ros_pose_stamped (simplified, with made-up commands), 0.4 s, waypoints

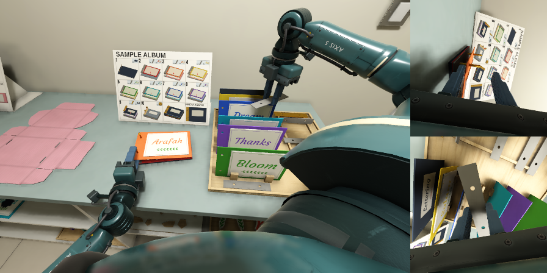R 360 -509 194, 0 0 -100, -99 13 0, 27. L 520 -63 53, 88 -47 -9, 2 -15 99, 49. Base. Head -36 44. Camera 96 -48 486, 58 -42 -70, -59 -81 0
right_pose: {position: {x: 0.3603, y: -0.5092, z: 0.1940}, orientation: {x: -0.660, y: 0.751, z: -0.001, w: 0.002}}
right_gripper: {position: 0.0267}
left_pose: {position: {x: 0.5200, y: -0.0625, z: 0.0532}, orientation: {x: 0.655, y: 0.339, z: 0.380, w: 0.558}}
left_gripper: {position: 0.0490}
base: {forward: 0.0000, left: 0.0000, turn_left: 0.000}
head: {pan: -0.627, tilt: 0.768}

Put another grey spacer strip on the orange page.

right_pose: {position: {x: 0.4080, y: -0.4211, z: 0.1925}, orientation: {x: -0.767, y: 0.642, z: 0.000, w: 0.006}}
right_gripper: {position: 0.0168}
left_pose: {position: {x: 0.4841, y: -0.0300, z: 0.0692}, orientation: {x: 0.669, y: 0.362, z: 0.358, w: 0.542}}
left_gripper: {position: 0.0418}
base: {forward: -0.0002, left: -0.0001, turn_left: 0.000}
